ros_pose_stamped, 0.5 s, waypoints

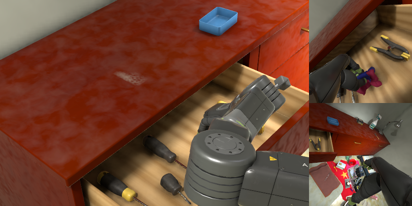R 434 51 996, 0 0 -100, 100 0 0, 96, tips 15 -12 123, 21 106 124, 4 106 125, -13 107 122, -28 104 102. L 552 472 651, 0 0 -100, -76 -65 0, 1, tips 16 -32 125, 23 -47 125, 4 -49 125, -12 -47 121, -28 -89 109. Camera -311 634 1466, 78 0 -62, -4 -100 -5
right_pose: {position: {x: 0.4336, y: 0.0513, z: 0.9962}, orientation: {x: 0.707, y: 0.707, z: -0.001, w: 0.000}}
right_gripper: {position: 0.0960}
right_thumb: {thumb_x: 0.0149, thumb_y: -0.0119, thumb_z: 0.1231}
right_index: {index_x: 0.0211, index_y: 0.1056, index_z: 0.1242}
right_middle: {middle_x: 0.0039, middle_y: 0.1062, middle_z: 0.1253}
right_ring: {ring_x: -0.0126, ring_y: 0.1067, ring_z: 0.1216}
right_little: {little_x: -0.0282, little_y: 0.1043, little_z: 0.1022}
left_pose: {position: {x: 0.5515, y: 0.4722, z: 0.6514}, orientation: {x: -0.909, y: 0.416, z: 0.000, w: 0.001}}
left_gripper: {position: 0.0013}
left_thumb: {thumb_x: 0.0159, thumb_y: -0.0316, thumb_z: 0.1249}
left_index: {index_x: 0.0231, index_y: -0.0471, index_z: 0.1247}
left_middle: {middle_x: 0.0036, middle_y: -0.0488, middle_z: 0.1249}
left_ring: {ring_x: -0.0123, ring_y: -0.0471, ring_z: 0.1213}
left_little: {little_x: -0.0280, little_y: -0.0885, little_z: 0.1095}

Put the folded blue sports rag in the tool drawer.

right_pose: {position: {x: 0.4340, y: 0.0520, z: 0.9957}, orientation: {x: 0.707, y: 0.707, z: -0.001, w: 0.000}}
left_pose: {position: {x: 0.5640, y: 0.4837, z: 0.6094}, orientation: {x: -0.909, y: 0.417, z: 0.000, w: 0.001}}
left_gripper: {position: 0.0000}
left_thumb: {thumb_x: 0.0169, thumb_y: -0.0525, thumb_z: 0.1181}
left_index: {index_x: 0.0202, index_y: -0.0376, index_z: 0.1208}
left_middle: {middle_x: 0.0042, middle_y: -0.0444, middle_z: 0.1226}
left_ring: {ring_x: -0.0122, ring_y: -0.0467, ring_z: 0.1212}
left_little: {little_x: -0.0279, little_y: -0.0896, little_z: 0.1094}
